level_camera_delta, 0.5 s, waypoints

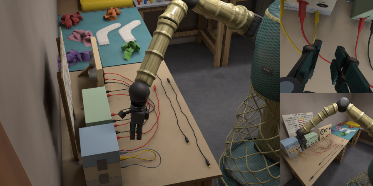R -53 1058 1137, -10 99 0, -5 0 100, 29. Base. Camera 1193, -2 59 81, 100 3 0

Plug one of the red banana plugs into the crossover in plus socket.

R548499669498561490510 B500500500
